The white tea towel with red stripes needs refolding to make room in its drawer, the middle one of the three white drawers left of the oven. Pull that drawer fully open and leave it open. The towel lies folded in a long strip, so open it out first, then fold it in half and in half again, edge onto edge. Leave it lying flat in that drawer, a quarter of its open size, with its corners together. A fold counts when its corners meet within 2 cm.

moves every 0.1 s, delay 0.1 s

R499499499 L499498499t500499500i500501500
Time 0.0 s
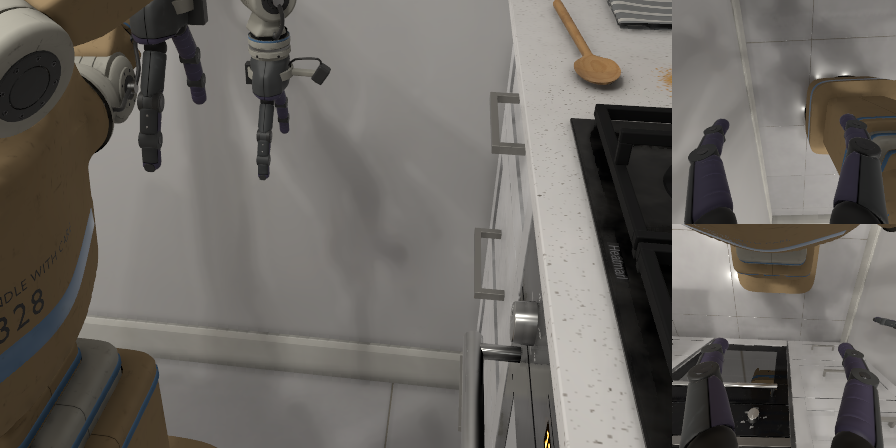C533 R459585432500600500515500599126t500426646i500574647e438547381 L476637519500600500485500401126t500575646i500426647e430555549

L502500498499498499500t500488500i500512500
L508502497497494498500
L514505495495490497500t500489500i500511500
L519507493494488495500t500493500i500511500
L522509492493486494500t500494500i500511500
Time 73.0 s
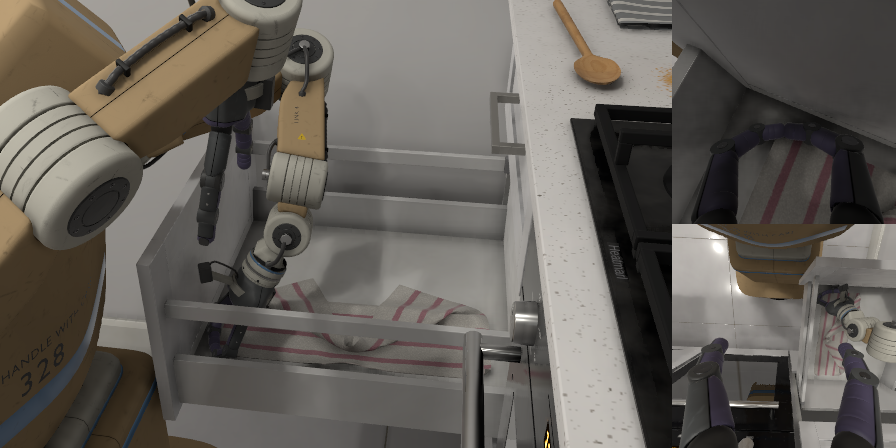C533 R471603428488599502515500599126t500426646i500574647e448568377 L452699474448584485471500596000t500507629i500495630e485610530

L507476507501500496500t500518503i500480501
L513475516502499492500
L518477525504498489500
L523482530505498488500t500503500
L526488533505498488500
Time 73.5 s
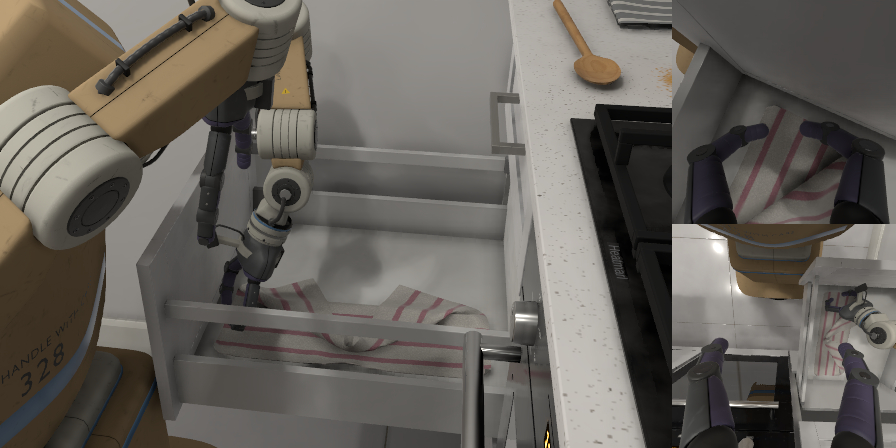C533 R471603428488599502515500599126t500426646i500574647e448568377 L459688482460591487469500595033t500525632i500476631e477599538

L530494536505498487500t500500498e479498521
L530499537506498486500e482504519
L531501538506498486500e483502514
L530502537506499487500e484494511
L528505535506499488500e487496509
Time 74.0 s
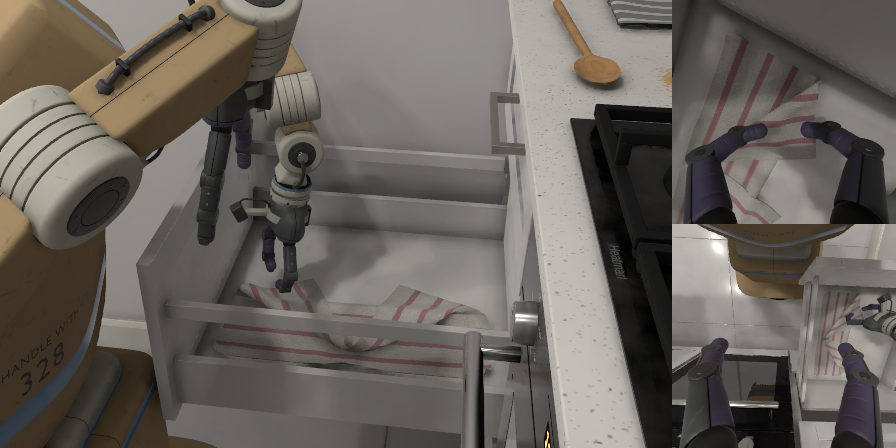C533 R471603428488599502515500599126t500426646i500574647e448568377 L476687502483598493466500594034t500526630i500475631e465598550

L525509531505498488500e489504509
L518515523504499491500e495510508
L511520515503499494500
L506518508
L503513504501500498500
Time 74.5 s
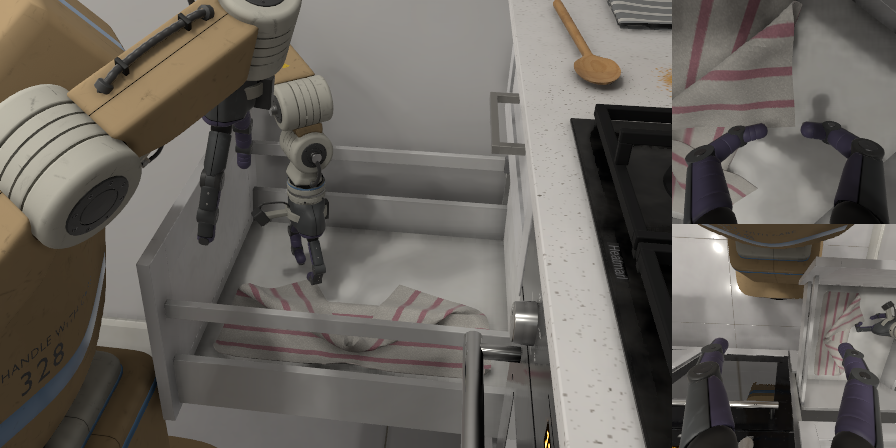C533 R471603428488599502515500599126t500426646i500574647e448567377 L487695515498600499463500593034t500526630i500475631e460600554

L502505502501500498500
hold
hold
hold
L499502500
L499506501
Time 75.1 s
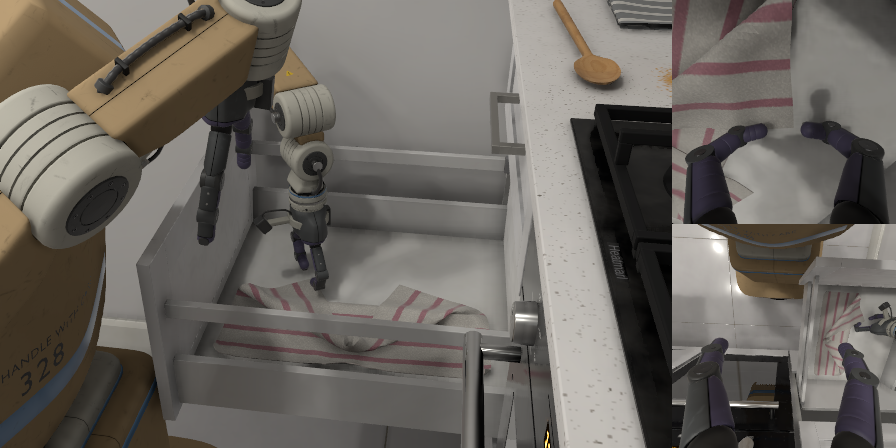C533 R471603428488599502515500599126t500426646i500574647e448567377 L488698516500600500463500593034t500526630i500475631e461602554

L499507501
L499506501
L499503500
hold
hold
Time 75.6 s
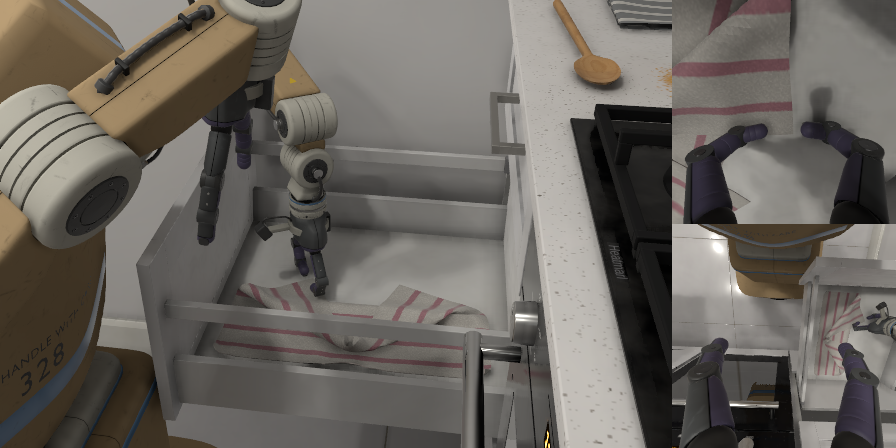C533 R471603428488599502515500599126t500426646i500574647e448567377 L488701516500600500463500593034t500526630i500475630e462603554

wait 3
L499500500
hold
hold
L500500499t500495500i500504501
L500500498
L500499497i500504501
L500499496t500497500i500504501
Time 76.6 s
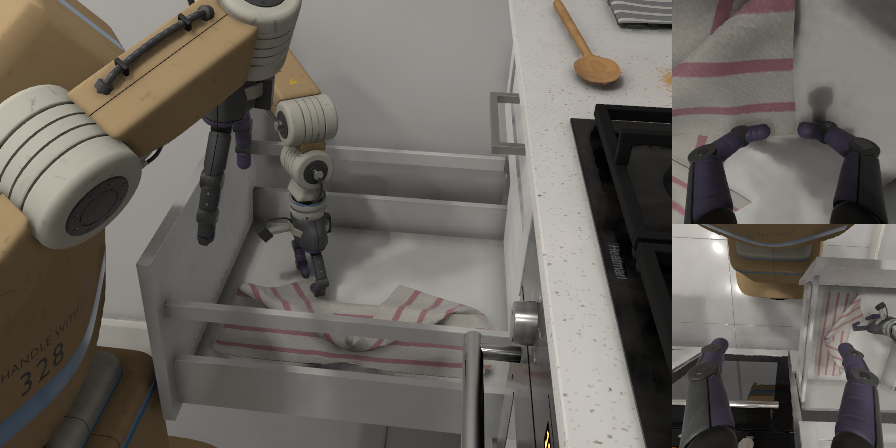C533 R471603428488599502515500599126t500426646i500574647e448567377 L488702516500600500463500593026t500522630i500478630e462603554

L500499496i500504501
L500499497t500498500i500504501
L501499497t500497500i500504501
L501499496t500497500i500504501
L500499496t500496500i500504501
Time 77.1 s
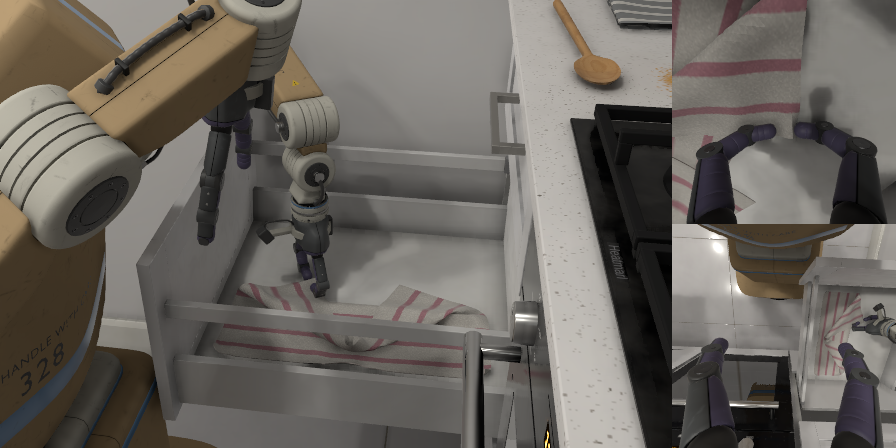C533 R471603428488599502515500599126t500426646i500574647e448567377 L489702514500600500463500593016t500518630i500485629e464603552

L500499496t500496500i500504501
L500499497i500504501
L500499497t500497500i500504501
Lt500496500i500504501
Li500504501
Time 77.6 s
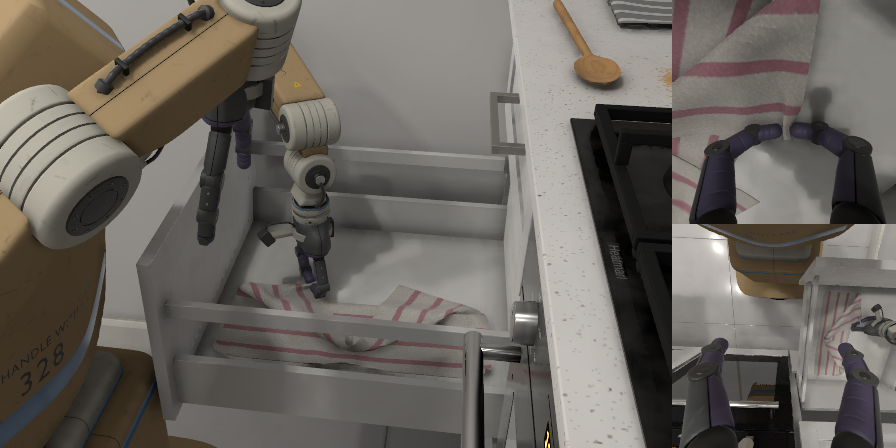C533 R471603428488599502515500599126t500426646i500574647e448567377 L489702513500600500463500593007t500514630i500491630e465602551

Lt500500499i500500501
Lt500497498i500504498
L499500499t500495497i500507496
Lt500493497i500508496
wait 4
L499492499500502501500
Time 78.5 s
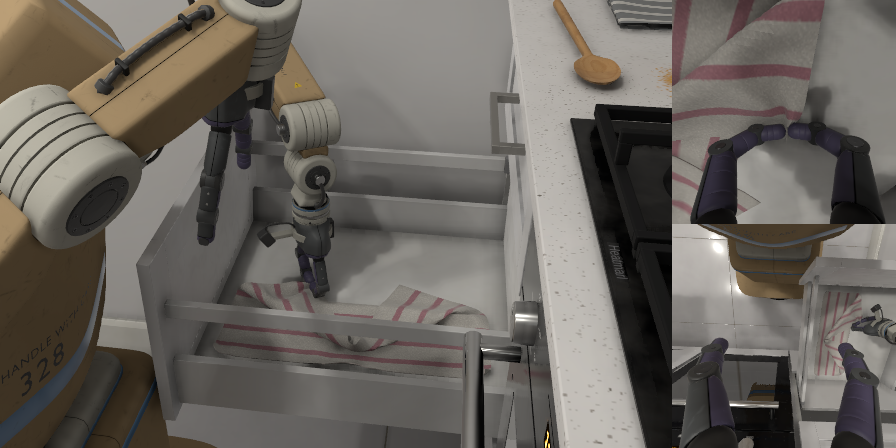C533 R471603428488599502515500599126t500426646i500574647e448567377 L489702512500600500463500593001t500512629i500494628e466602551

L498484497500505501500
L496477495500510502500t500496498
L495474494500513503500i500506498
L494476493500515504500
L494481493500517504500t500495498
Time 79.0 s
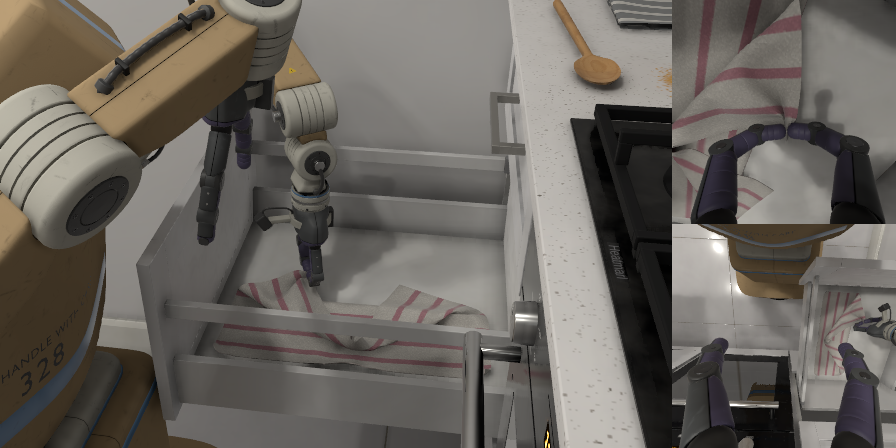C533 R471603428488599502515500599126t500426646i500574647e448567377 L488693511497600500476499597000t500511629i500495629e464597550

L494484493499517503500i500506497
L494485492499517503500
L493487491499517504500i500507497
L492488490499517504500
L492488489499517504500e506495493
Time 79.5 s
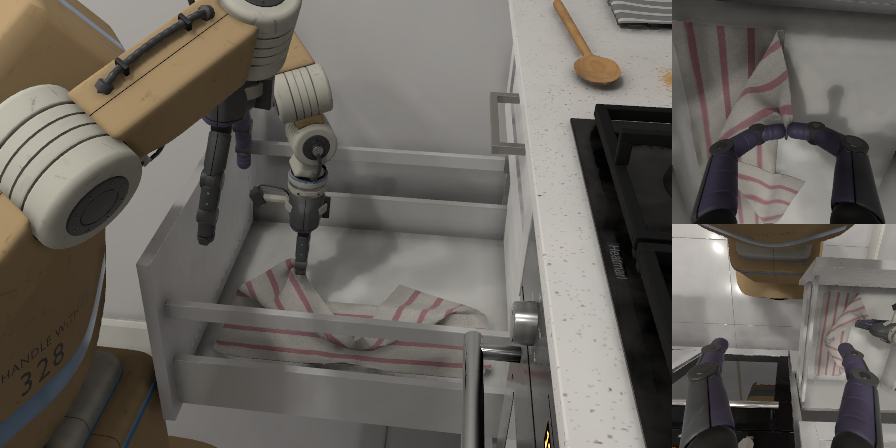C533 R471603428488599502515500599126t500426646i500574647e448567377 L485685507491600501508500600000t500511630i500495629e465591547

L491489489499517504500t500494497e506494492
L490491489498517504500e505493491
L489491487498517504500e506493490
L489492486498516504500
L488493485497516505500
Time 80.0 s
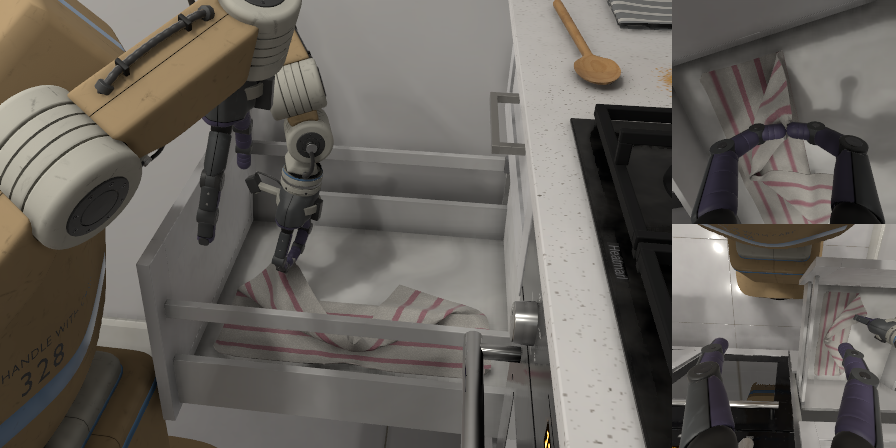C533 R471603428488599502515500599126t500426646i500574647e448567377 L480680501484599502539504592000t500511630i500495630e467587542

L487495484496517505500
L487496483496517505500
L487498483495516505500
L487500484495515504500
L487502485495516504500
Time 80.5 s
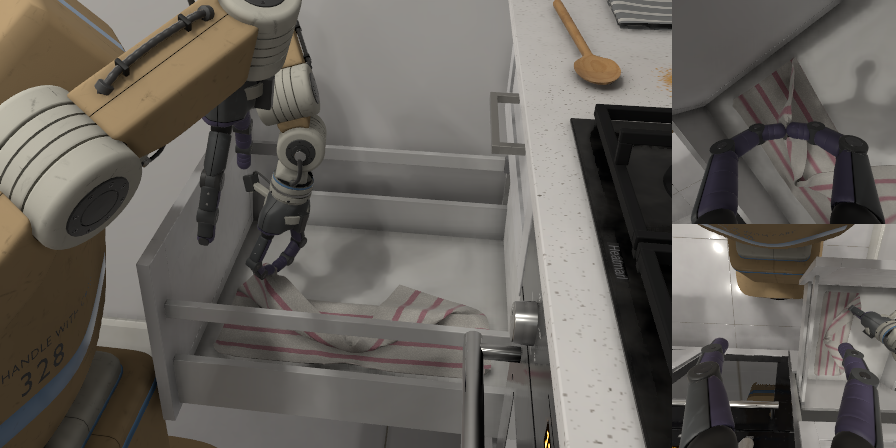C533 R471603428488599502515500599126t500426646i500574647e448567377 L473679492476597502564514575000t500511630i500495630e471584536

L487503485495516504500
L488505485494516504500
L488507485494515504500
L488509486494516504500e514512490
L489510487494516504500e515517491
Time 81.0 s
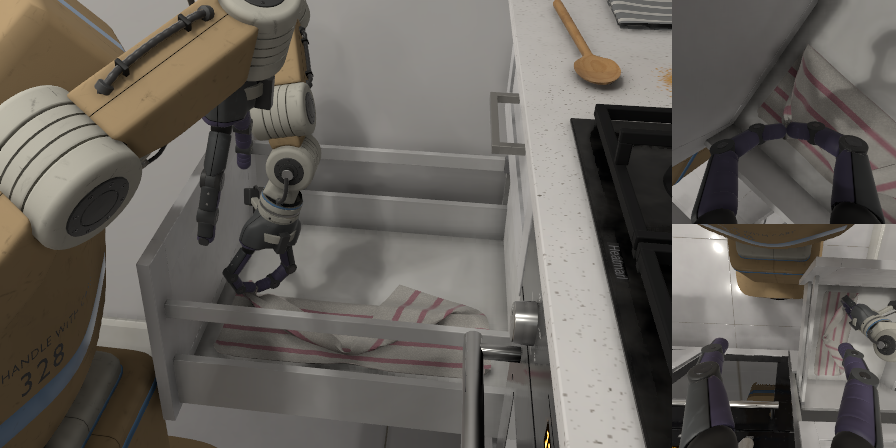C533 R471603428488599502515500599126t500426646i500574647e448568377 L467682484469595500582526552000t500511630i500495630e476585530

L490511488493516503500e514521495
L491511489493515503500
L493510491495512502500
L495506493497508501500
L497502497498504501500
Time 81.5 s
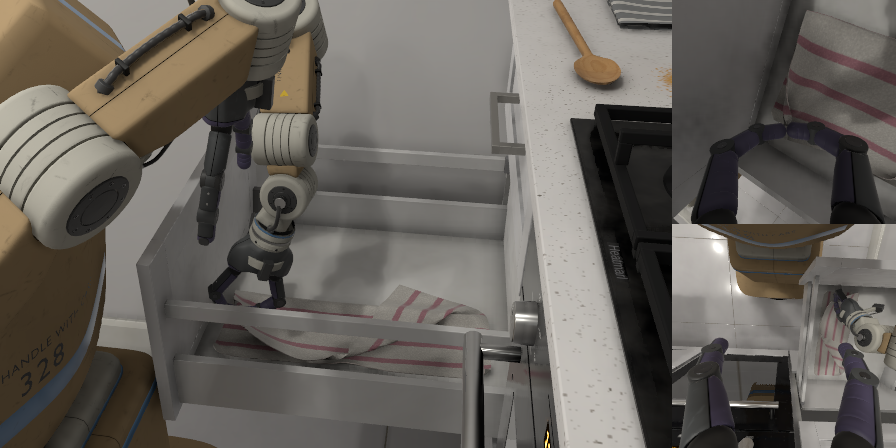C533 R471603428488599502515500599126t500426646i500574647e448567377 L462688478463593500590536523000t500511630i500495630e483593525

hold
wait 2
Lt500496497i500505497
Lt500503499i500495500
L499499499t500512501i500484501
Lt500514500i500481501
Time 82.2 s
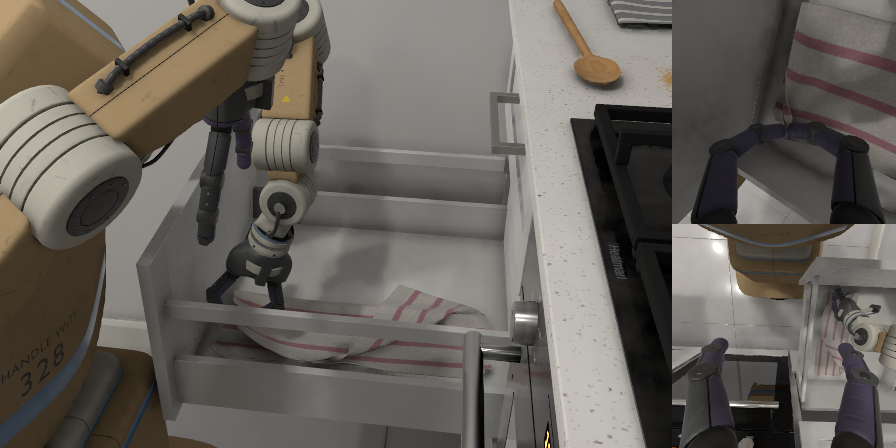C533 R471603428488599502515500599126t500426646i500574647e448567377 L461689478462593499591537520002t500512630i500493629e483594525

Lt500512500i500484501
hold
Lt500502500
hold
hold
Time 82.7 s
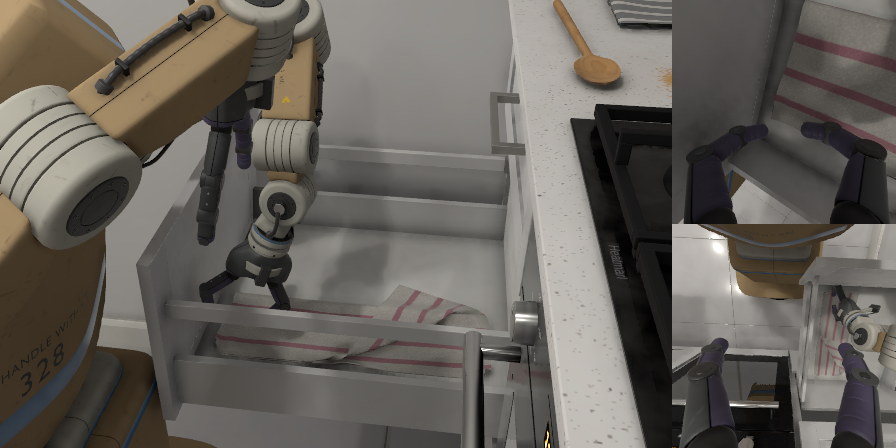C533 R471603428488599502515500599126t500426646i500574647e448567377 L461689478462593499591537520034t500526630i500475631e484594525

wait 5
L500494500500501499500
L502487501500502499500
L505481503499506499500
L510478505498511499500
L514482507498515498500e495491501
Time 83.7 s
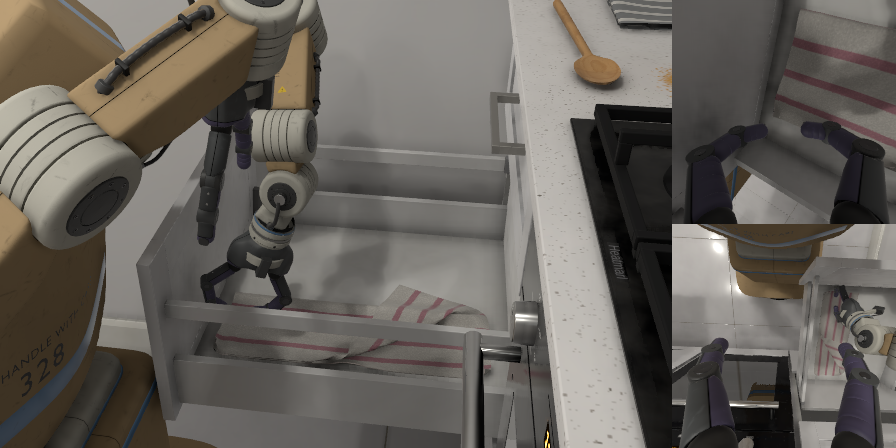C533 R471603428488599502515500599126t500426646i500574647e448567377 L462685478464593500592536515034t500526630i500475631e482591526

L517492508498517498500e501500499
L518499509497518498500e503505499
L517501508497518497500e503504497
L517501508498518497500
L517502509498518497500
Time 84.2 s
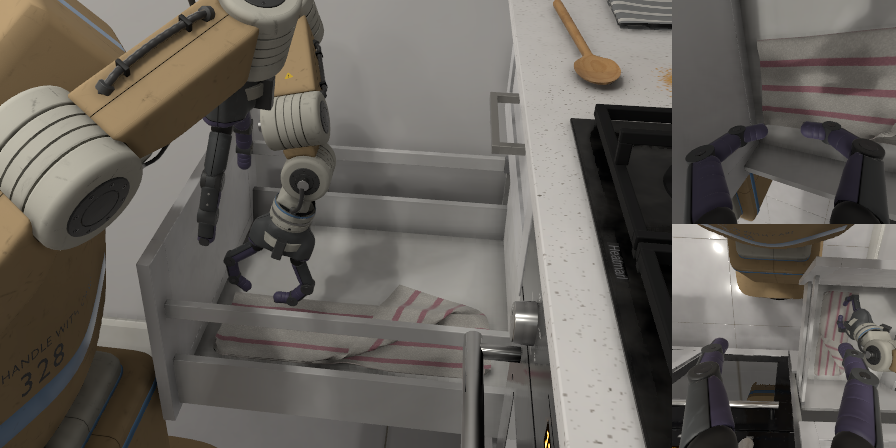C533 R471603428488599502515500599126t500426646i500574647e448567377 L472681483468595506593533484034t500526630i500475631e480589526

L518502509497518497500
L518502509497518497500
L517502509498518497500
L517502509498518497500
L517501509497518497500
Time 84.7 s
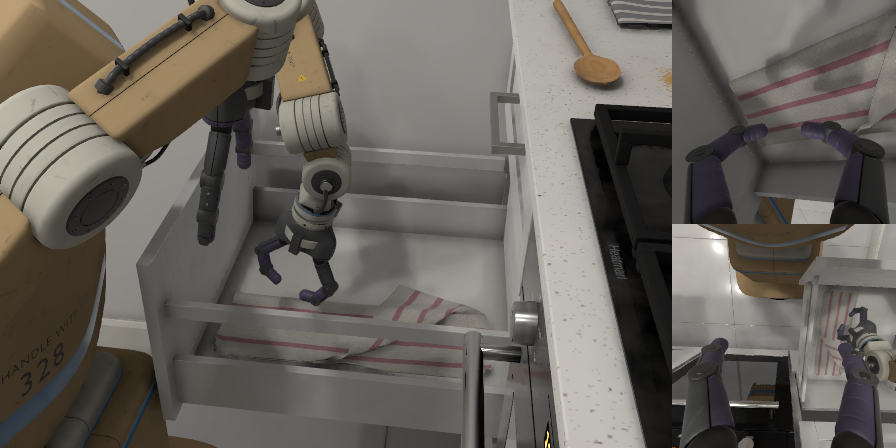C533 R471603428488599502515500599126t500426646i500574647e448567377 L482683488475596510584527452034t500526630i500475631e481588525

L518501509497518497500
L518502509497518497500e501504502
L518502509497518497500e501505503
L516502509498518497500
L517501509498518496500
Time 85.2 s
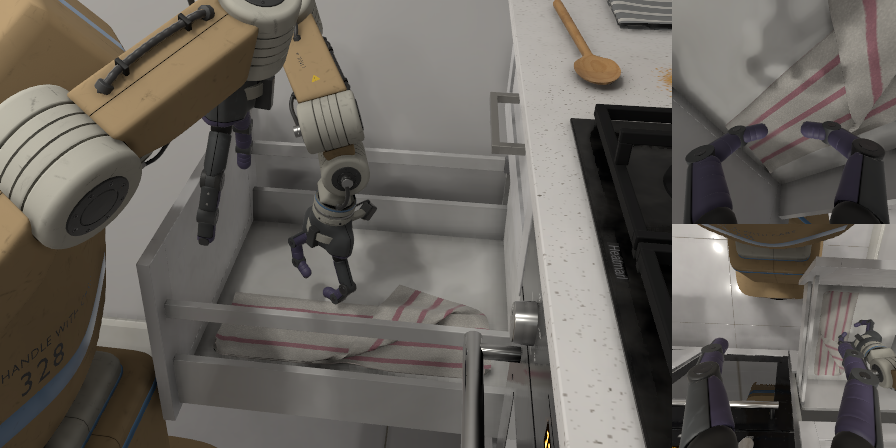C533 R471603428488599502515500599126t500426646i500574647e448567377 L492685494483598512564520426034t500526630i500475631e480589526

L517501509497518497500
L517502510497518497500
L517502509497518497500
L518502509497518497500
L518501509497517497500
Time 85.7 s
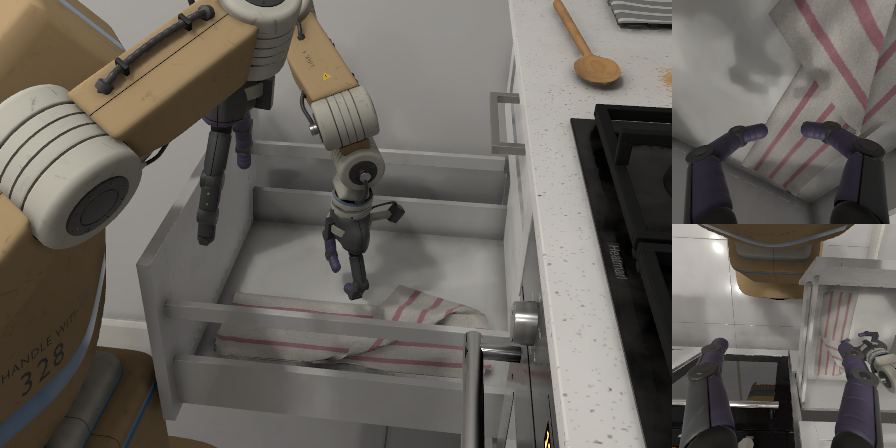C533 R471603428488599502515500599126t500426646i500574647e448567377 L502687499492599510536513408034t500526630i500475631e479589528

L517501509497518497500
L517502510498518497500
L517502510498518497500
L518502510497518497500e499507507
L518501509497518497500e499508508
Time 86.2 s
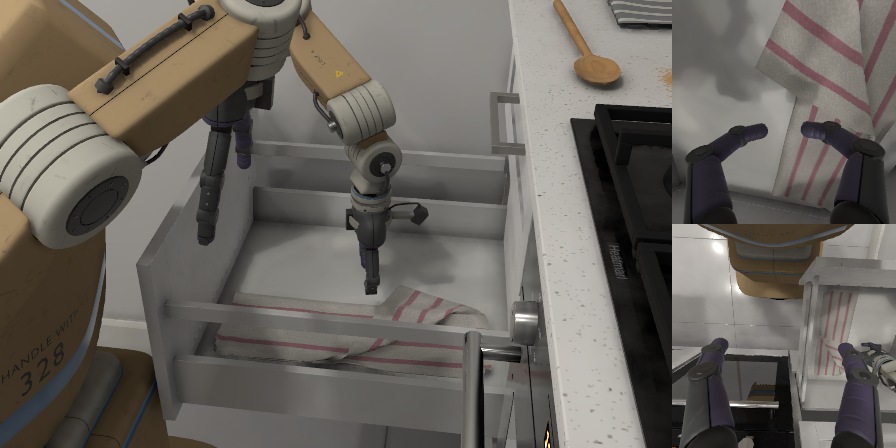C533 R471603428488599502515500599126t500426646i500574647e448567377 L512689504499600507504507400034t500526630i500475631e478590531

L517502509497518497500
L517503509497518497500
L516508509497518497500
L516514509497518497500
L513515507498515497500
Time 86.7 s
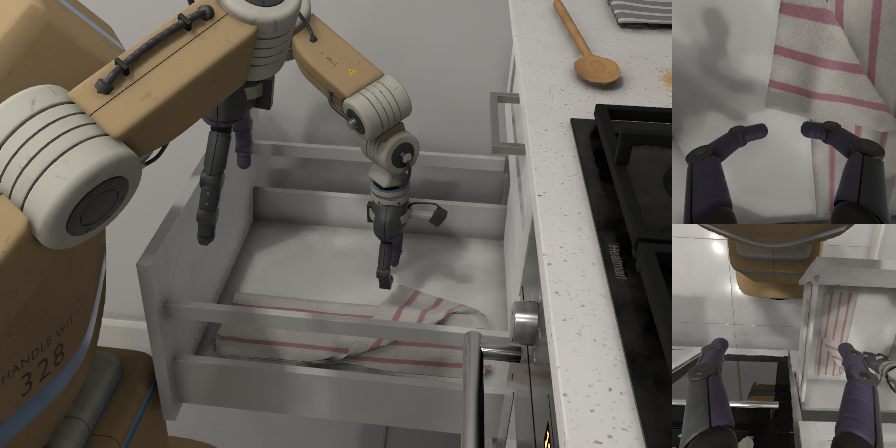C533 R471603428488599502515500599126t500426646i500574647e448567377 L522692509505600500471501404034t500526630i500475631e478593534

L508512505499510498500
L504508503499506498500
hold
hold
L499498499
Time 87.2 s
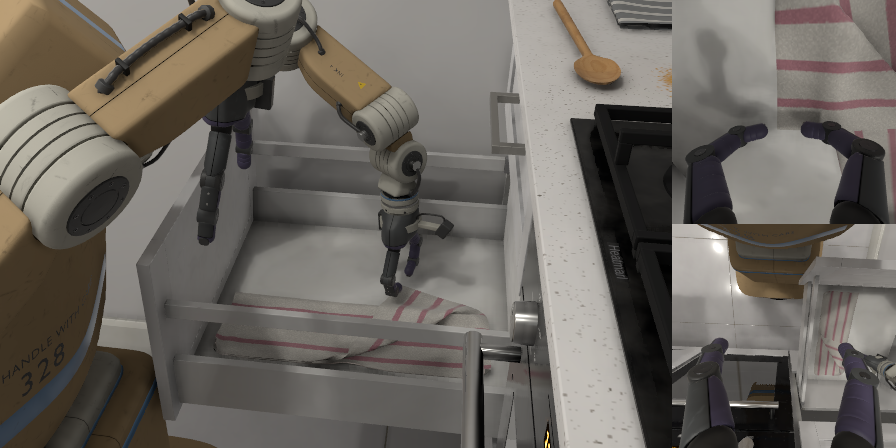C533 R471603428488599502515500599126t500426646i500574647e448567377 L527698512508600496455500411034t500526630i500475631e479597535

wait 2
L499502500
L499505500
L500506500
L500505500
L499503500
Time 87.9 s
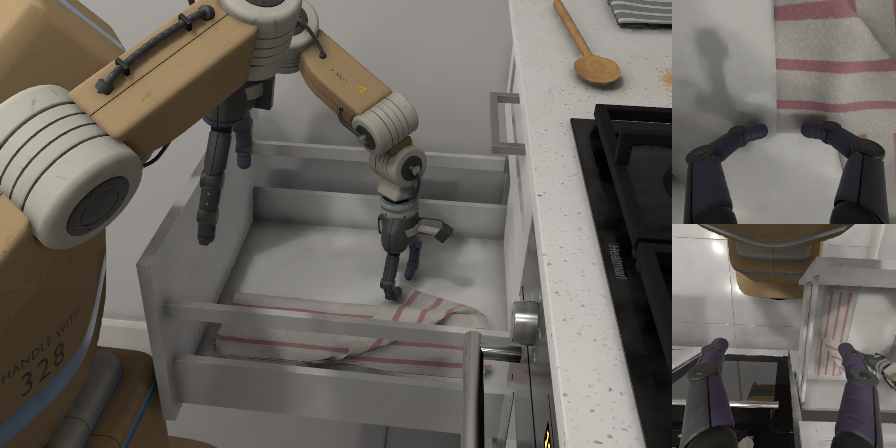C533 R471603428488599502515500599126t500426646i500574647e448567377 L527700512508600496455500410034t500526630i500475631e479598535

hold
hold
L499499499t500493500i500505500
L498499497
L498499497i500505500
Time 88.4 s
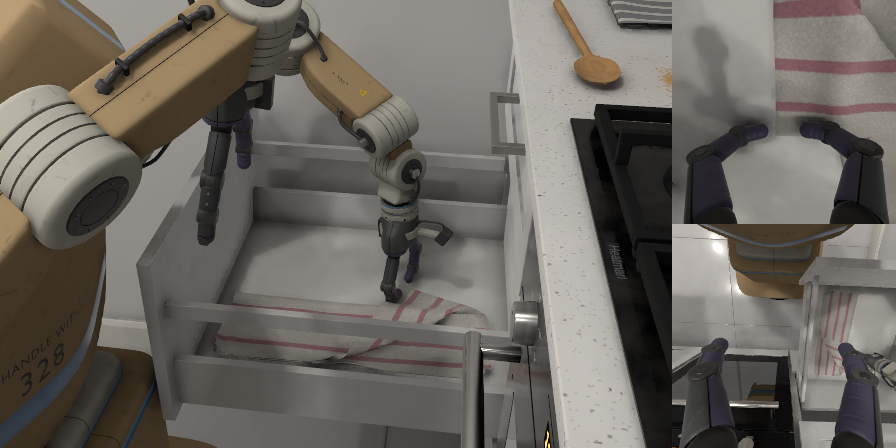C533 R471603428488599502515500599126t500426646i500574647e448567377 L527701512508600496455500410029t500523630i500477631e480599535

L498499497i500505500
L498499497i500505500
L498498496t500504500i500505500
L497498496t500505501i500505500
L497498496i500505500
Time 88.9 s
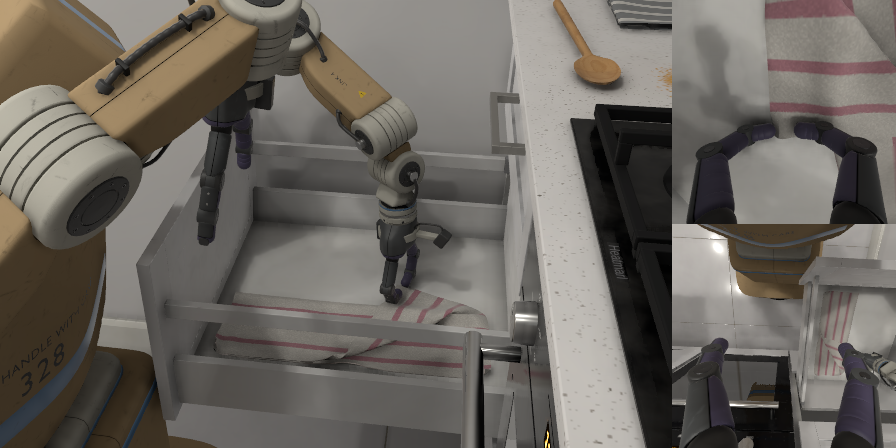C533 R471603428488599502515500599126t500426646i500574647e448567377 L526701510508600496455500410019t500520629i500484630e480599534

L498498497i500505500
L498499497i500505500
L498499497i500505500
L498499497i500505500
Li500505500
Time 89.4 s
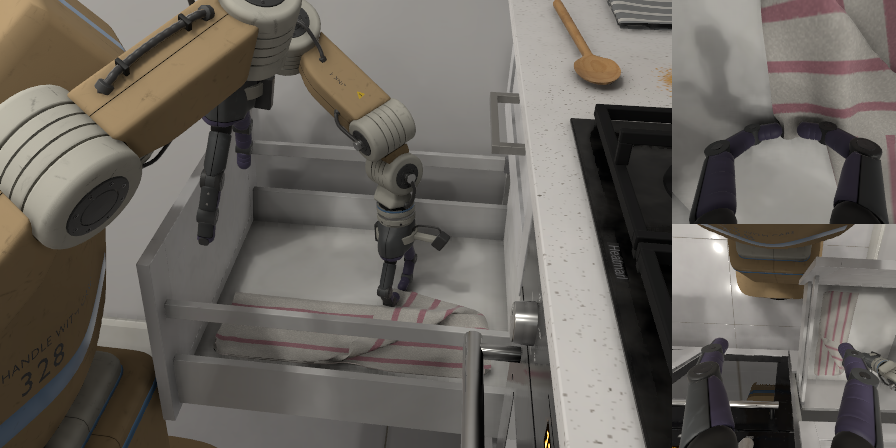C533 R471603428488599502515500599126t500426646i500574647e448567377 L525701509508600496456500410014t500522629i500491631e480599534

Li500505500
Li500505500
Li500505500
Lt500496500i500502499
Lt500493499i500504497
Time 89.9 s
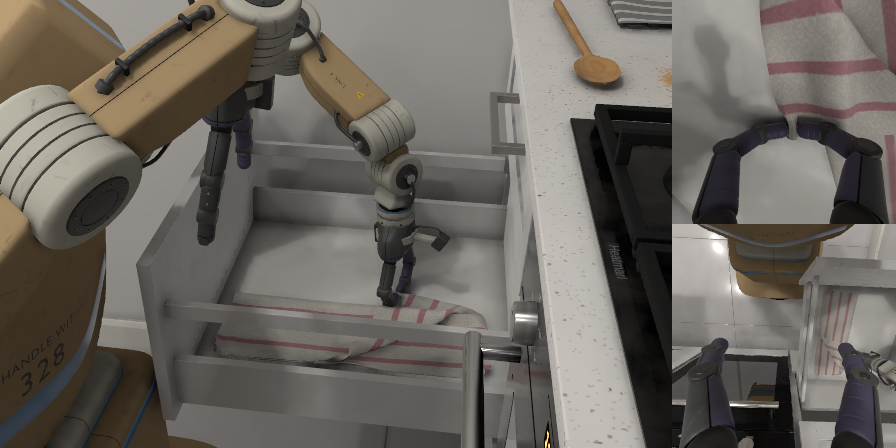C533 R471603428488599502515500599126t500426646i500574647e448567377 L525701508508600496455500410007t500522629i500497631e480599534

L499498499t500491498i500507495
L500494499501499501500t500492498i500508495
L500487498501497501500
L501478495501493502500t500495498i500507496
L503471492501489502500t500495498
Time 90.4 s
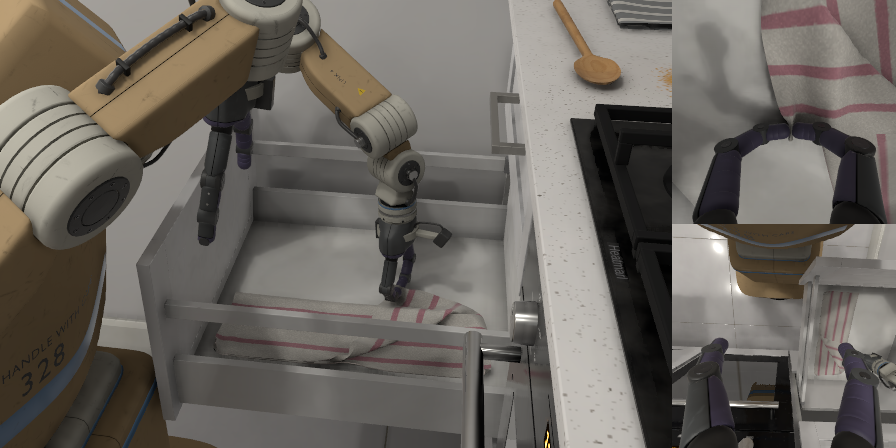C533 R471603428488599502515500599126t500426646i500574647e448567377 L525698508507600497459500409000t500516629i500499629e480597533

L504472491501485502500
L504476490500483502500t500494498i500508496e504494489
L505480489500483501500e505497489
L505483488500483501500e506500489
L505484487500482501500e508505489
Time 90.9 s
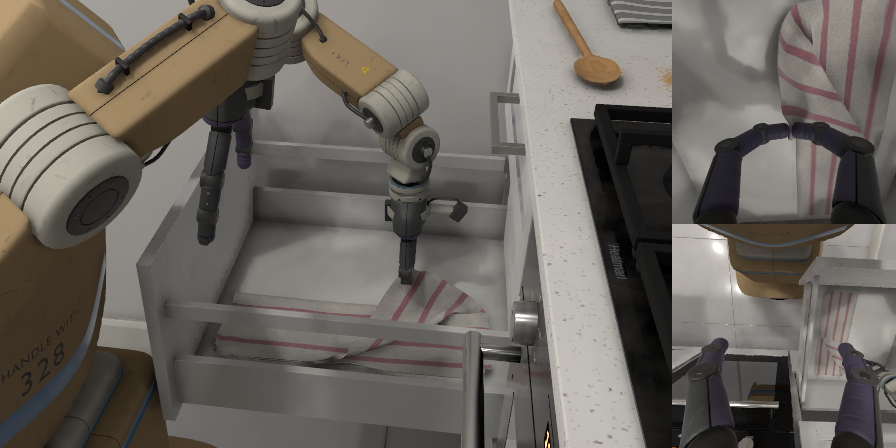C533 R471603428488599502515500599126t500426646i500574647e448567377 L528686503504600499486499401000t500515630i500499630e481592528

L506485486500482501500t500494497i500509495
L507487485499483500500
L507487483499483498500
L507489482498483496500
L508491482497484495500
